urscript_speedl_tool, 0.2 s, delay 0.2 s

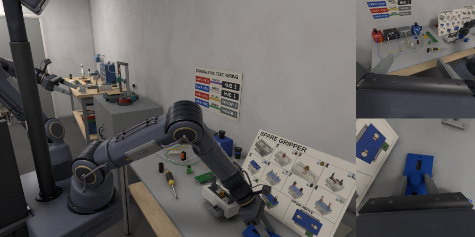R 306 598 614, 55 77 -33, -51 0 -86, 44. L -541 213 1158, 89 43 13, 12 5 -99, 110. Base. Camera 1497, 0 30 95, 100 0 0

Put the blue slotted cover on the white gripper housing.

speedl(in_tool([-0.002, -0.001, 0.001, 0.03, -0.01, 0.03]), a=5) # right
rq_move(246) # right
speedl(in_tool([0.000, 0.000, 0.000, 0.00, 0.00, 0.00]), a=5) # left
rq_move(0) # left
set_base([0.000, 0.000, 0.00])
